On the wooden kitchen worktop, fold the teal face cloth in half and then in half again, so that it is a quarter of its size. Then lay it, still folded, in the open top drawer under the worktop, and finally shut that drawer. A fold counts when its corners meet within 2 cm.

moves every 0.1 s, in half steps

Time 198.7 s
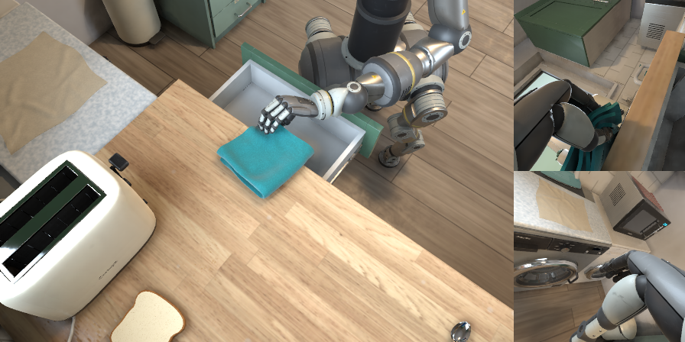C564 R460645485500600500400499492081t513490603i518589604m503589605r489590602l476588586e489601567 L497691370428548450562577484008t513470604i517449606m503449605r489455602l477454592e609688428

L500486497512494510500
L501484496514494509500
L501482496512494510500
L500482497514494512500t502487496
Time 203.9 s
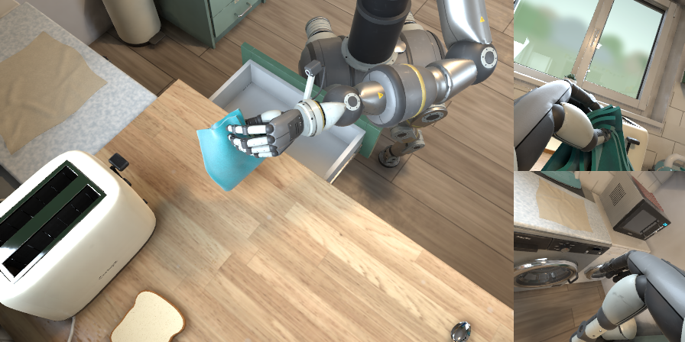C564 R460645485500600500400499492081t513490603i518589604m503589605r489590602l476588586e489601567 L484645341402518510518551584007t510470604i518452605m503451605r489456603l477456592e600664388

hold
hold
hold
hold
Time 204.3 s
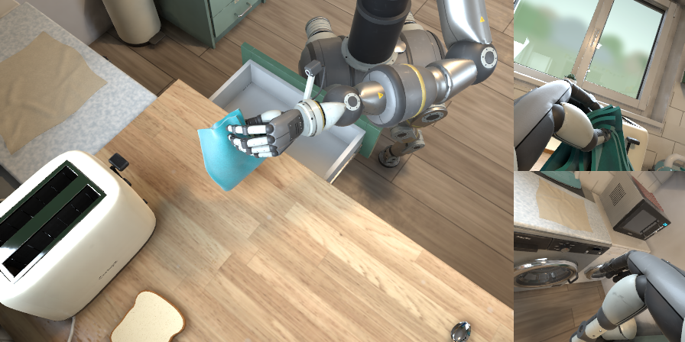C564 R460645485500600500400499492081t513490603i518589604m503589605r489590602l476588586e489601567 L484645341402518510518551584007t510470604i518452605m503451605r489456603l477456592e600664388

hold
hold
hold
hold
hold
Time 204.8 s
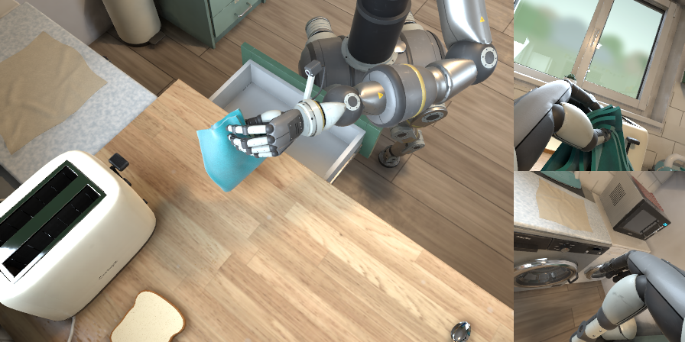C564 R460645485500600500400499492081t513490603i518589604m503589605r489590602l476588586e489601567 L484645341402518510518551584007t510470604i518452605m503451605r489456603l477456592e600664388

hold
hold
hold
hold
L500508500500502500500
